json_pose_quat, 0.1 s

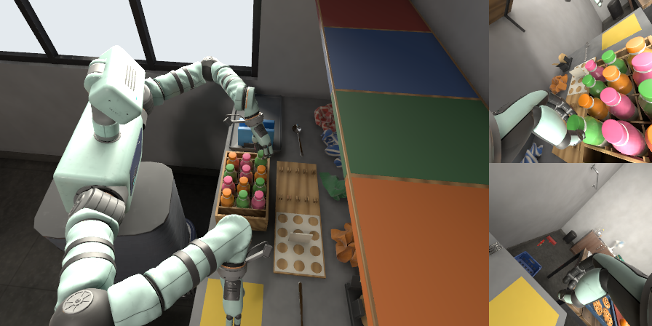R 441 -444 941, -2 -13 -99, -14 -98 13, 11, tips 13 27 105, 18 51 105, 3 52 105. L 554 52 931, 4 2 -100, -60 80 -1, 21, tips 13 -21 104, 18 -56 105, 3 -54 105. Base. Camera 449 -569 1645, 5 63 -77, 100 -6 1
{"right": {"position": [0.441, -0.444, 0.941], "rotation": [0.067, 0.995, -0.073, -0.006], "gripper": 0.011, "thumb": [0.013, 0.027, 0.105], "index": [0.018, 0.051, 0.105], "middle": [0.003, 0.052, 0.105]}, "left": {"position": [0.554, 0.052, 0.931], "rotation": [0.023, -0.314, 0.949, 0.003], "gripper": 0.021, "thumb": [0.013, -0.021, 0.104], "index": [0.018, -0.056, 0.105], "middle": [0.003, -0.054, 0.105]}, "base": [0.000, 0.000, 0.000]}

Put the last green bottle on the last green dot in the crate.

{"right": {"thumb": [0.012, 0.027, 0.105], "index": [0.017, 0.051, 0.105]}, "left": {"position": [0.553, 0.052, 0.916], "gripper": 0.007, "thumb": [0.014, -0.039, 0.099], "index": [0.017, -0.044, 0.101], "middle": [0.003, -0.049, 0.103]}}
